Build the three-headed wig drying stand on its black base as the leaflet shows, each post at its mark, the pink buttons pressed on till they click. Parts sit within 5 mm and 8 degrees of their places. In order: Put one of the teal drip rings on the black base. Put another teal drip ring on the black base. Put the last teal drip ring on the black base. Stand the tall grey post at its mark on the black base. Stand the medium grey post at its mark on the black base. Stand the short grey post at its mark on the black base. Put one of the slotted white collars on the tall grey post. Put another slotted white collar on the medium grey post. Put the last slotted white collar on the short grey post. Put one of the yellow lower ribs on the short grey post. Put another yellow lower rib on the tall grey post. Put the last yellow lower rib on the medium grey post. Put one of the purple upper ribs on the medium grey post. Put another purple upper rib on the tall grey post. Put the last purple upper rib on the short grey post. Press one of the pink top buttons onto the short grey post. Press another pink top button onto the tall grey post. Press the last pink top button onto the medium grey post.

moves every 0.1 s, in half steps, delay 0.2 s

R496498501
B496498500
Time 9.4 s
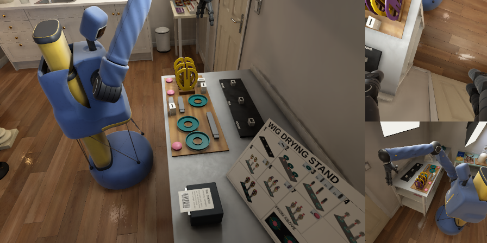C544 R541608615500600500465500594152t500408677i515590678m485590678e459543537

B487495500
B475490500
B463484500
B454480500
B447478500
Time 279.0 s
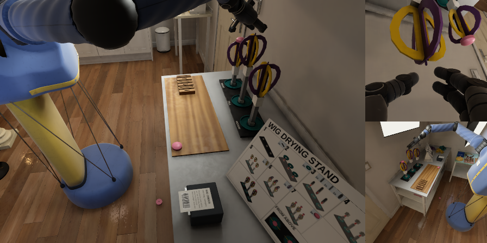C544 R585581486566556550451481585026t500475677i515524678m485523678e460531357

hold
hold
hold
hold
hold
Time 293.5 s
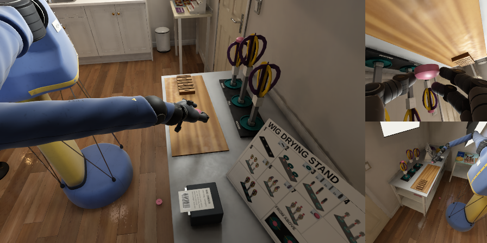C544 R515649426540556573421481558034t500470676i515533679m485521676e391560310

R554424554500516500500
R554424554500516500500
R552424555501516497500m500501500
R552428555501516497500
R552428555500516500500
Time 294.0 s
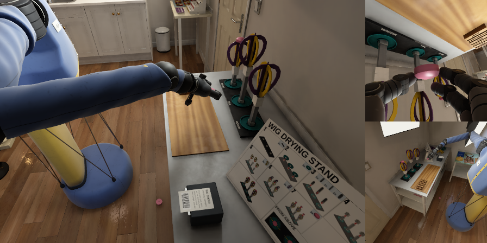C544 R531629440550556566430481569034t500470676i515533679m485520676e404559314

R552426555500516500500
R552424555499516498500t500510497i500485496m500499500
R554426554499516498500
R557424554500516500500
R558426553500516500500t500512496i500483495m500498499e572462549
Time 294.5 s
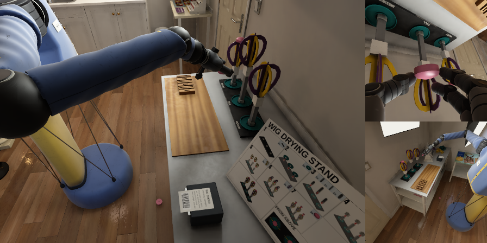C544 R546610454559556558441481578034t500470676i515533679m485521676e421556322

R558426553500518500500t500515496i500481495m500496499e572454552
R562420558499518498500t500512496i500483495m500498499
R560424560499518498500t500514496i500481495m500497500
R558432556499516498500t500516495i500478494m500497499
R561434557499516498500t500518494i500476493m500495499
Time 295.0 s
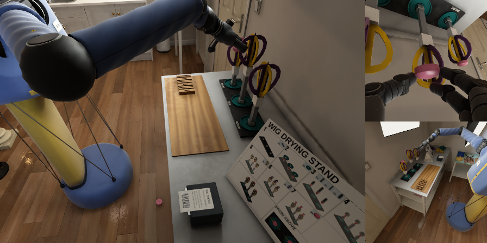C544 R563592468567556549453481586032t500471676i515533679m485518675e441546335

R559440558500514500500t500520493i500475492m500495498e564462571
R553448556500510500500i500474492e554462565
R545464550t500522492i500472491m500496498
R536486539499504498500m500497499
R524504523t500519494i500473492m500499501
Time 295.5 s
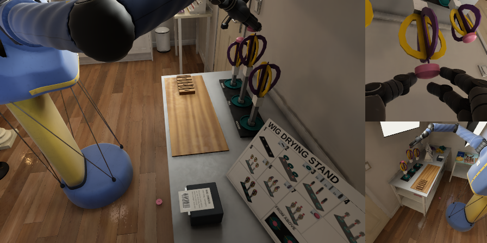C544 R579577481572556542463480591028t500472676i515533679m485512673e458536353

R508516509t500515495i500476493m500503502
R498518501t500509498i500480495m500507503
R496514500t500507498i500481495m500508502
R497506502i500482495m500506502
hold
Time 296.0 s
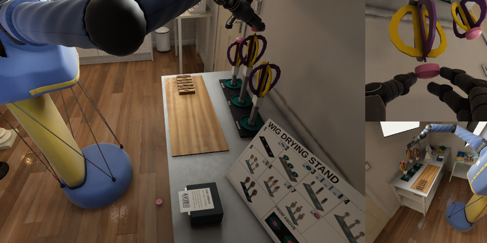C544 R585580486573556540464481591030t500472677i515533679m485514675e463535359

hold
hold
R496500500497500499500
R493504500495500499500
R494504501
R497504502
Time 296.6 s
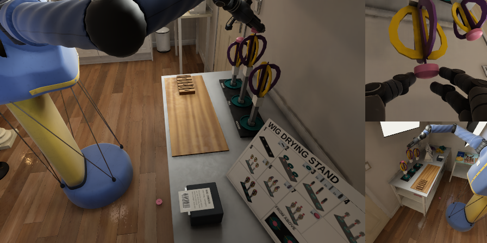C544 R585581486573556540464481591033t500470677i515532678m485519676e463536359

R497506502
R497506502
hold
hold
hold
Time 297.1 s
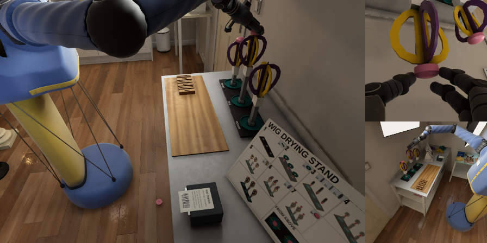C544 R584583486573556539464483592033t500470677i515532678m485519676e464537360

R496502500498500501500
R497508499
R497510499
R497508499
Rt500513496i500482495m500498499
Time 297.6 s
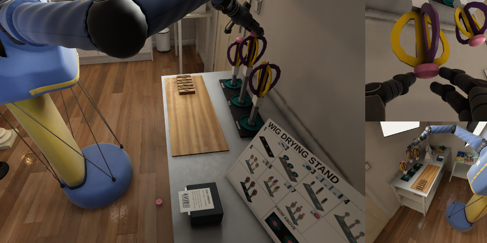C544 R584585486573557539464484592033t500470677i515532678m485519676e464537360

Rt500516495i500480494m500496498
R497500502t500518495i500478494m500495498
R497496502t500520494i500475493m500494498
R497492502t500521493i500473492m500494498e502494503
R497488502t500521492i500471491m500495498
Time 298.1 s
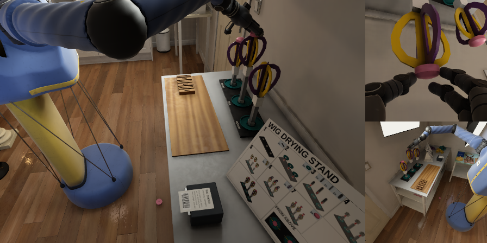C544 R584585486573557539464484592030t500472676i515533679m485515674e464538359

Rt500518494i500473492m500499500
Rt500512496i500477493m500505502
Rt500503499i500483495m500509503
Rt500501499i500494499m500508503
Rt500504500m500503502
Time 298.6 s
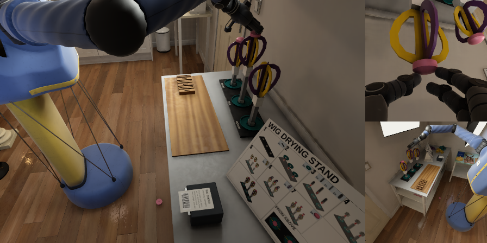C544 R584583486573556539464484592016t500480674i515525677m485511673e464536360

Ri500497501
Rt500505499i500495500
Rt500504499i500492499m500498500
Rt500501500i500493499m500501500
R498504501t500499501i500495500m500502501
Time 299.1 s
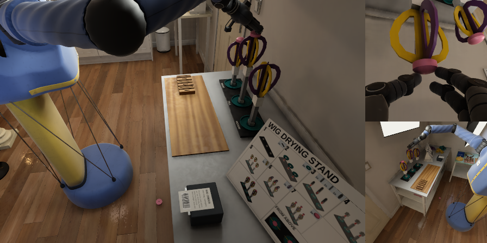C544 R584583486573556539464484592018t500480675i515525678m485518676e464536360

R498502501t500498501i500496500m500503501
Ri500497500m500503501
R497502502i500498500
Rt500498501m500502501
Ri500499500
hold
R497500499t500498500m500501500
R497496499
hold
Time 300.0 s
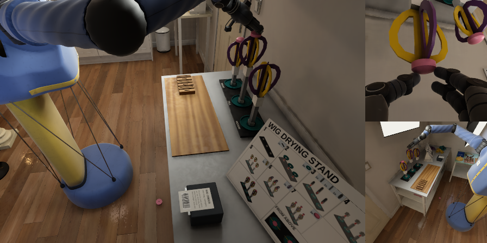C544 R584582486573556539464484592022t500478676i515524678m485521678e464536360

hold
hold
R498500504498500501500
R500504507497500499500
R500506507496500498500
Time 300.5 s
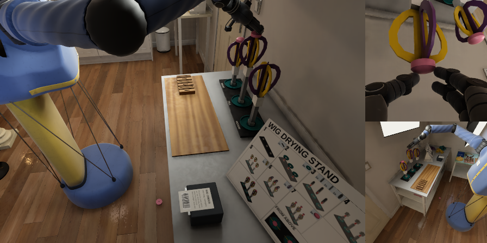C544 R584582486573557539464484592024t500477676i515523678m485522678e464536360

R497508507
R499510505497500499500
R500512504
R501512502498500501500t500498501
hold
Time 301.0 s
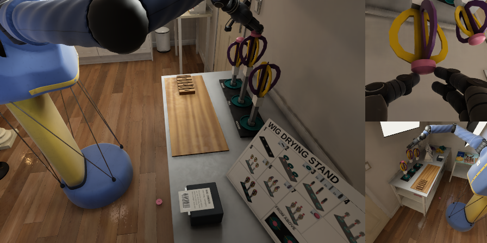C544 R584583487574557537464486592023t500477676i515524678m485522678e465535361

R498506501
R497500502
R497494502
R495490503
R495490503
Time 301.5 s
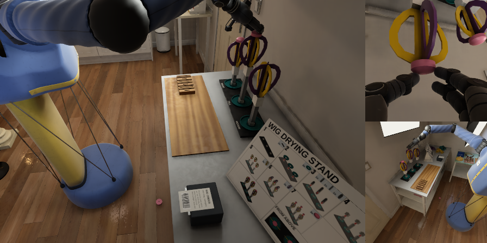C544 R585583487573557537464487592024t500476676i515524678m485522678e465535362

Rm500502500
hold
Rt500499500i500501500
hold
hold
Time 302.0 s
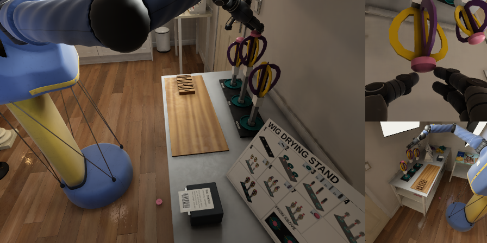C544 R585582487573557537464487592025t500475677i515523678m485523678e465535362

R497494499
R497492499
hold
R497494502
hold
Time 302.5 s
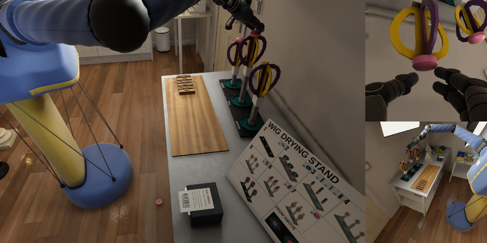C544 R585581487573557537464487592027t500475677i515524678m485524678e465535362

hold
Rt500497500i500503500m500503500
R496496500t500488500i500512500m500512500
Rt500481500i500519500m500519500
hold
R497500502500496500500
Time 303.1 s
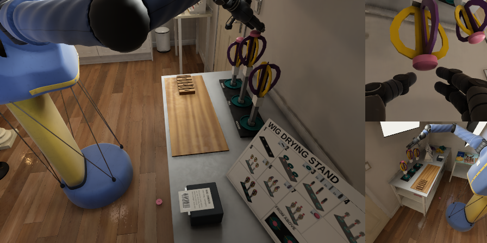C544 R585581487573557537464487592040t500468677i515530678m485530678e465535362

R497504502502492499500
R497504499503488498500
R495504496504484500500
R495504496504478500500e482514474
R496504498506476499500
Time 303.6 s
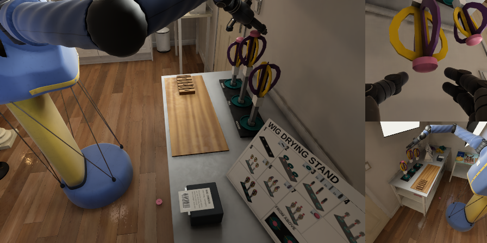C544 R585582487571556543458486589065t500455677i515543678m485543678e464536360

R496504498506478499500
R497506499506482499500
R497506499504486500500
R496508500503492501500
R496510500502496499500
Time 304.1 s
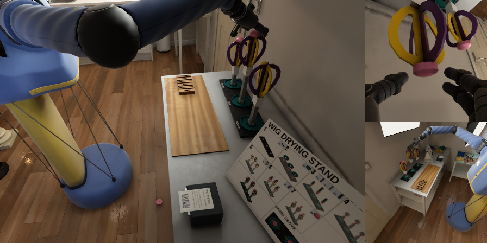C544 R584584487562554557442482579066t500455677i515543678m485543678e460540354

R497510502
R498506501
hold
hold
hold
